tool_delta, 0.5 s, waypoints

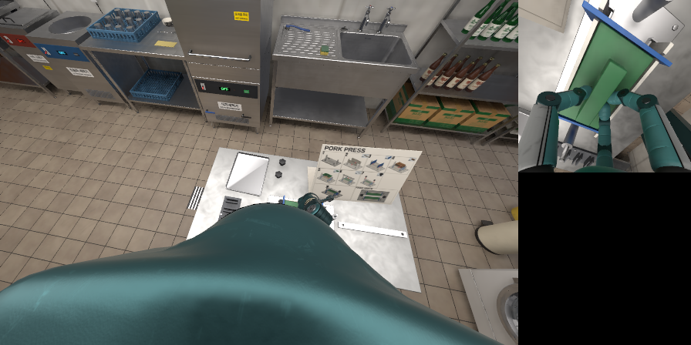R 198 772 211, 0 100 1, -18 1 -98, 19, tips 0 -30 152, 11 6 147, -10 6 148. Base. Camera 866, 0 88 48, 100 0 0

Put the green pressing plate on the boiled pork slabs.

R500500506498500500485t500538478i497481494m508479490 B500500500
